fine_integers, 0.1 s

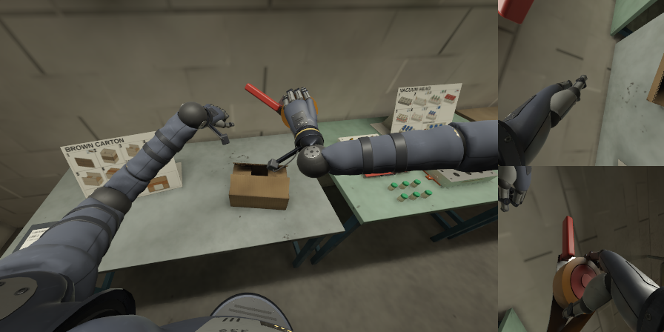R 628 -60 1236, 89 -21 -41, 45 53 72, 96, tips 16 -11 123, 22 105 123, 5 106 125, -12 103 122, -28 102 103. L 669 242 1119, 37 38 -85, -89 42 -20, 0, tips 64 -95 80, 24 -81 105, 5 -84 111, -14 -78 106, -31 -69 91. Base. Head 9 47. Camera 130 12 1512, 67 11 -73, 16 -99 0
62803,-6043,123552,10821,17012,4321,9600,1617,-1137,12284,2169,10518,12321,494,10596,12536,-1165,10306,12217,-2800,10180,10327,66852,24215,111925,-14480,21521,1513,0,6401,-9529,7964,2351,-8058,10459,460,-8417,11091,-1358,-7823,10584,-3128,-6878,9125,0,0,0,1581,8204

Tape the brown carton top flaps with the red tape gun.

62315,-6606,125292,9898,15680,5181,8745,1243,1579,12484,1933,7971,12713,645,9034,12613,-1046,9215,12418,-2785,10175,10352,67520,24056,112827,-13048,21017,2459,0,6399,-9522,7972,2353,-8045,10455,457,-8418,11086,-1360,-7809,10580,-3130,-6867,9121,4,0,3,1576,8204
